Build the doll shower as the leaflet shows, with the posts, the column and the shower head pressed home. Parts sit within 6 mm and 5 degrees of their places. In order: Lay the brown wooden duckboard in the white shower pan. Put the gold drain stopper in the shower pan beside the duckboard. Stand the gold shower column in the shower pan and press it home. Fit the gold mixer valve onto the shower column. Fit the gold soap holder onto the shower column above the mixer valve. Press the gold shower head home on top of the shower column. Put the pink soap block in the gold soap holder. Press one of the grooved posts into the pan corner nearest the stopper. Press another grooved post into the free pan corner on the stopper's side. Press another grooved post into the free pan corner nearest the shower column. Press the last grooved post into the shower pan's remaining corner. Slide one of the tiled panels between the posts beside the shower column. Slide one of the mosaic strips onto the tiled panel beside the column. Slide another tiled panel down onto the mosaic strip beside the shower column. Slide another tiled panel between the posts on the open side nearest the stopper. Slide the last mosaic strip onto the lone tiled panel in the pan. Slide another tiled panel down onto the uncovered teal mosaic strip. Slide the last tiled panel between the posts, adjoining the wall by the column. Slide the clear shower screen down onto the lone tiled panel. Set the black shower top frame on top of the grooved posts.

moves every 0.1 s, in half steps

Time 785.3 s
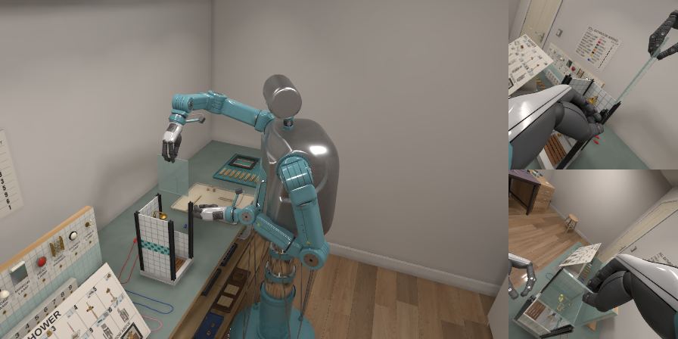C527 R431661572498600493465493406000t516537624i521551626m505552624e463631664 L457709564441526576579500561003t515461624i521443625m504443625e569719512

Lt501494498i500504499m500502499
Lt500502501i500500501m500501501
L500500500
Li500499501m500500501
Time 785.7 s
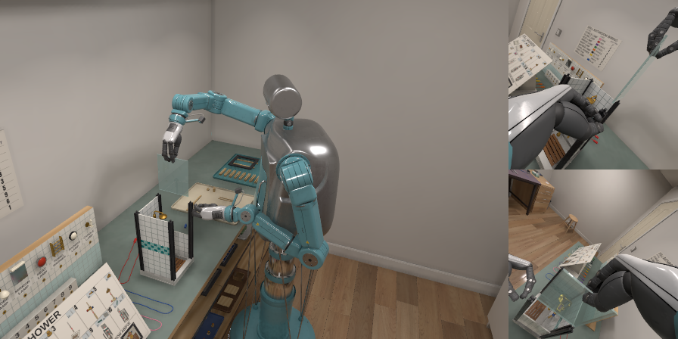C527 R431661572498600493465493406000t516537624i521551626m505552624e463631664 L457709564441526576579500561003t515462625i521443626m504444626e568719513

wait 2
L498500502
L494500503
L492500503
L494500503e489502493
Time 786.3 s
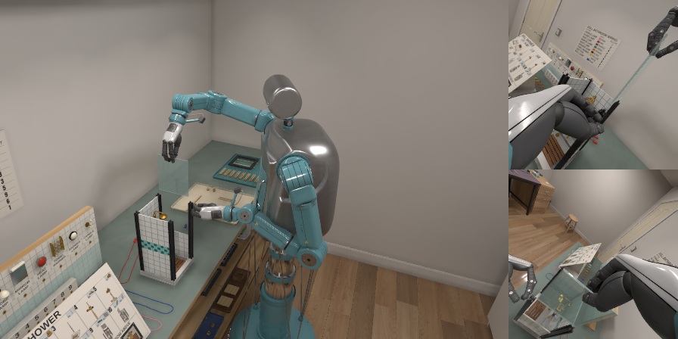C527 R431661572498600493465493406000t516537624i521551626m505552624e463631664 L456709565441526576579500561004t515463625i521444626m504444626e567719514

L496500502
L496500500e489502487
hold
L496500500
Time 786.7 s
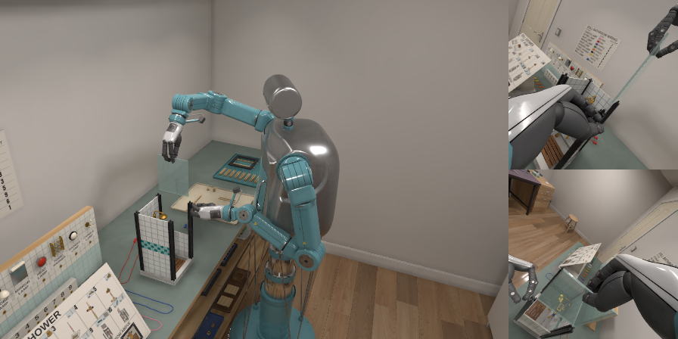C527 R431661572498600493465493406000t516537624i521551626m505552624e463631664 L455709565441526576579500561004t515463625i521444626m504444626e565720512

L498500500
hold
L504500498
L506500499
